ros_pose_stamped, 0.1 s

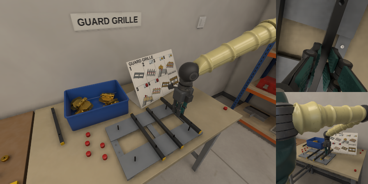R 646 127 79, 0 0 -100, 30 -96 0, 15. Base. Camera 214 452 555, 79 -19 -58, -22 -98 1
pose: {position: {x: 0.6462, y: 0.1265, z: 0.0788}, orientation: {x: -0.989, y: -0.150, z: 0.001, w: 0.001}}
gripper: {position: 0.0147}
base: {forward: 0.0000, left: 0.0000, turn_left: 0.000}

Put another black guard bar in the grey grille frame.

pose: {position: {x: 0.6464, y: 0.1264, z: 0.0765}, orientation: {x: -0.989, y: -0.150, z: 0.001, w: 0.001}}
gripper: {position: 0.0000}
